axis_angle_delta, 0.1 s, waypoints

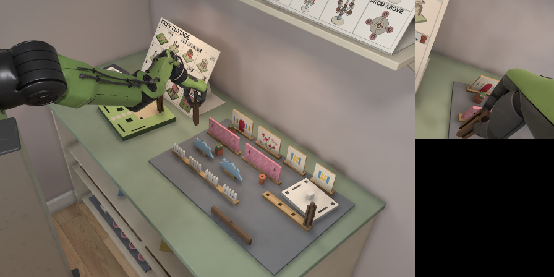R 433 -675 982, -2 0 -100, -20 -98 1, 6, tips 16 31 124, 16 58 125, 7 46 63, -10 43 56. Base. Camera -708 -171 1859, 69 -33 -64, -43 -90 1

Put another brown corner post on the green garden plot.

position: 0.1 0.1 0.1; rotation: -0.26 0.10 -0.96 0.6; gripper: 0.0; thumb: 0.3 1.9 -0.6; index: 0.3 -1.8 -0.7; middle: 0.0 0.0 0.0; ring: 0.0 0.0 0.0
base: 0.0 0.0 9.2
